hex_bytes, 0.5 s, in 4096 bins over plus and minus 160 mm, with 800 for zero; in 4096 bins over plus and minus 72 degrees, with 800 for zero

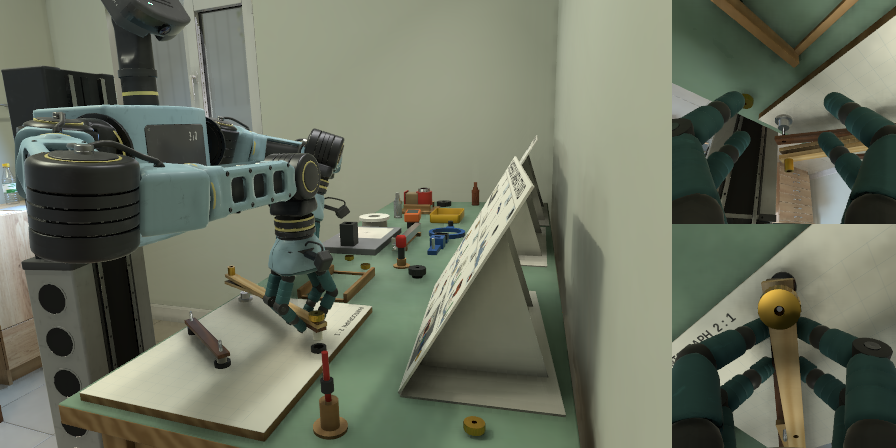R -66 288 702, 1 100 4, -85 3 -53, 12, tips 18 -15 128, 19 13 128, -19 13 129, -19 -14 129. L -103 248 936, -35 93 -12, 34 0 -94, 59, tips 19 38 131, 19 -38 131, -19 -37 132, -19 38 131. Base. Camera 326, -1 20 98, 100 5 0

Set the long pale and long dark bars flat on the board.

80780B82E800800800FFF80080080080080080080080080080080080080080080080080080076B800800800800800800800800800800800800800800800
